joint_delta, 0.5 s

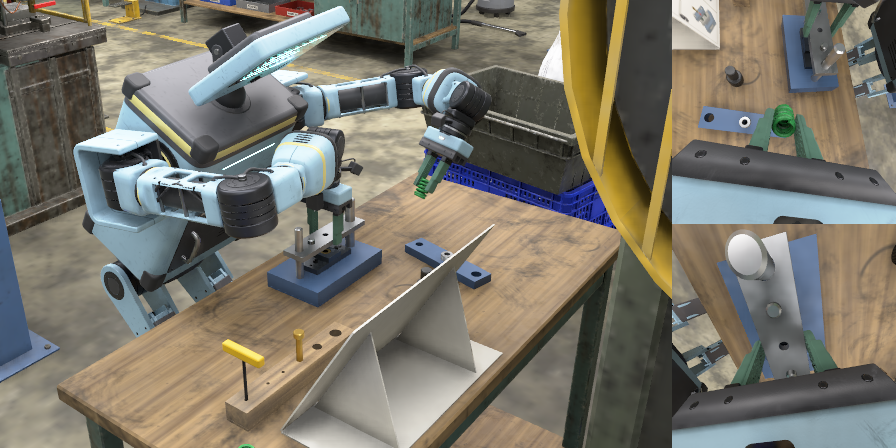R joints 127 9 -89 114 -82 89 -162, 347 31 101, 0 0 -100, 100 -5 0, 54. L joints 123 59 -82 98 127 -87 -67, 475 235 175, -20 -56 -81, -94 34 0, 29. Torso joints 382. Base. Camera 1266 -1248 940, -51 73 -46, 82 57 -1

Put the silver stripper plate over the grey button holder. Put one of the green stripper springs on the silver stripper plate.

R489500478505481484503490 L499500499501500501500471 T501
